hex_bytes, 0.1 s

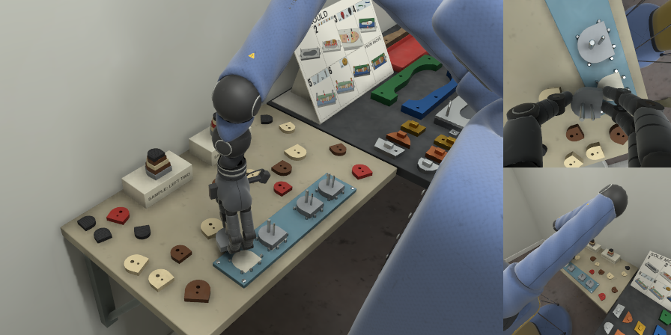R -33 914 896, 0 100 0, 35 0 -94, 49, tips 0 -36 176, 15 35 178, -15 35 178. Base. Camera 967, 1 63 78, 100 -1 0

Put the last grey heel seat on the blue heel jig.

82089C8107F880266FC69800800800800800800800800800800800800
